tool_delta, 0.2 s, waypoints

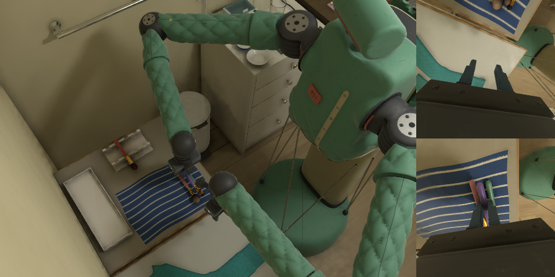R -79 1385 703, 0 100 0, 83 0 55, 11. L 49 1305 513, 0 100 0, 73 0 68, 42. Base. Camera 2224, 0 85 53, 100 0 0

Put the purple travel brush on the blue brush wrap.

R498502505500500500498 L506512520500500510498 B500500500
